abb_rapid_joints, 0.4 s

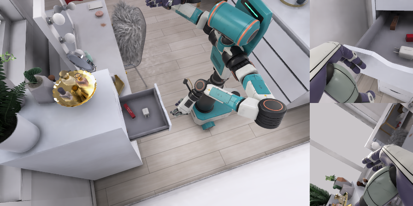R joints 111 50 -42 136 -137 99 -21, 460 -146 498, 77 62 13, 63 -77 -8, 93, tips 15 -10 122, 21 103 119, 4 105 123, -13 105 119, -28 101 98. L joints -24 118 31 143 53 -69 140, 477 238 79, 33 -32 -89, -68 -73 1, 46, tips 15 -17 122, 24 -78 123, 6 -78 123, -9 -31 78, -19 -32 70. Torso joints 268. Camera 705 625 1018, -12 -44 -89, -95 30 -2
T_ROB_R: MoveAbsJ [111.2,49.8,-42.4,136.0,-136.5,99.3,-21.1], vmax, fine, tool0;
T_ROB_R: g_MoveTo 93.1;
T_ROB_R: Set_thumb [14.8,-9.7,122.0];
T_ROB_R: Set_index [21.3,103.4,119.1];
T_ROB_R: Set_middle [3.9,105.1,122.9];
T_ROB_R: Set_ring [-12.5,105.4,119.5];
T_ROB_R: Set_little [-28.4,101.5,98.4];
T_ROB_L: MoveAbsJ [-24.4,118.4,31.4,142.7,53.0,-69.0,140.5], vmax, fine, tool0;
T_ROB_L: g_MoveTo 45.6;
T_ROB_L: Set_thumb [15.1,-17.0,121.9];
T_ROB_L: Set_index [23.7,-77.6,122.8];
T_ROB_L: Set_middle [6.2,-77.6,122.9];
T_ROB_L: Set_ring [-8.7,-31.5,78.1];
T_ROB_L: Set_little [-18.6,-32.5,70.2];
Set_torso [268.0];

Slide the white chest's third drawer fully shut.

T_ROB_L: MoveAbsJ [-32.5,119.6,29.8,142.2,43.5,-67.9,146.4], vmax, fine, tool0;
T_ROB_L: Set_thumb [15.2,-17.1,121.9];
T_ROB_L: Set_index [23.7,-76.9,123.0];
T_ROB_L: Set_middle [6.2,-78.2,122.9];
T_ROB_L: Set_ring [-9.0,-30.5,76.9];
T_ROB_L: Set_little [-18.0,-32.9,70.1];
